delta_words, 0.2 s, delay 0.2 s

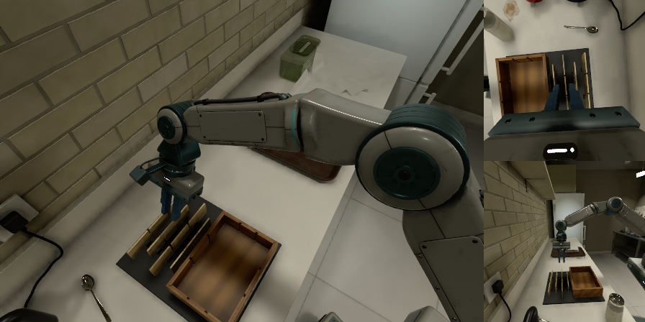R -150 550 291, -22 93 -30, -84 -2 55, 18. Camera 734, 1 78 62, 100 -1 0

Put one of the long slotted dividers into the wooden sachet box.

R left 8 down 52 near 1 tipnear 3 tipleft 1
